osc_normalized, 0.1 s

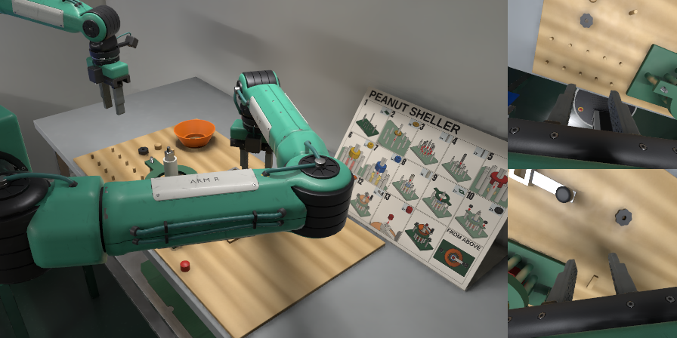R 620 -179 123, -1 1 -100, 47 -88 -1, 42. L 515 211 201, 0 0 -100, 0 -100 0, 44. Camera -71 -777 723, 63 55 -54, 66 -75 1

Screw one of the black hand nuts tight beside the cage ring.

[0.071, -0.046, -0.032, 0.000, 0.000, 0.000, 0.23, 0.000, 0.000, 0.000, 0.000, 0.000, 0.000, 0.20]
